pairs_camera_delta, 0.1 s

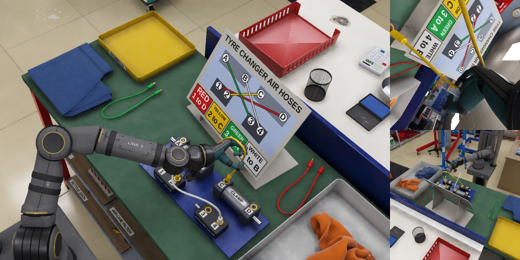R 147 84 1306, 90 43 8, 32 -78 53, 14, tips 15 21 90, 14 58 91, 5 37 62. Base. Camera 1315, 4 -61 -80

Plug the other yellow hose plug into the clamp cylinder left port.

position x=+2 y=-20 z=-36 rotation rx=-0.2 ry=-0.1 rz=+0.6 thumb thumb_x=+0 thumb_y=-1 thumb_z=+1 index index_x=+0 index_y=+0 index_z=+0 middle middle_x=+0 middle_y=+0 middle_z=+0 | base forward=+0 left=+0 turn_left=+0.0
